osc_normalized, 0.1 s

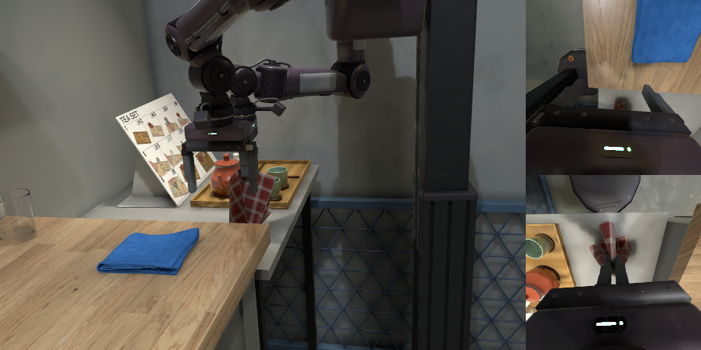R 333 23 164, 0 0 -100, 3 100 0, 7. L 334 260 208, 0 0 -100, 99 -12 0, 110. Base. Camera 111 1169 515, 15 -94 -30, -99 -14 -7

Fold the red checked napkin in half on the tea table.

[0.000, 0.000, 0.003, 0.000, 0.000, 0.000, 0.87, 0.000, 0.000, 0.000, 0.000, 0.000, 0.000, -1.00, 0.000, 0.000, 0.000]
